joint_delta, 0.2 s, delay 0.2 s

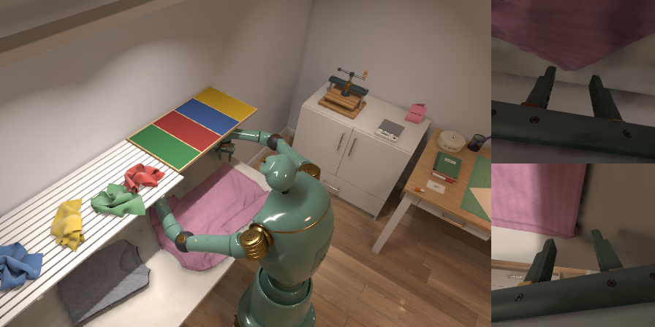R joints 96 33 -84 58 118 -108 -50, 650 -295 832, -2 -2 -100, 94 34 -3, 49. L joints 79 24 -62 56 73 -57 -155, 779 195 813, 62 -24 -74, 31 95 -5, 47. Torso joints 216. Base. Camera -226 936 2302, 36 -61 -70, -82 -57 8

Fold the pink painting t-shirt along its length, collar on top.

R504475488437529493634498 L496494500487498512489500 B500500500
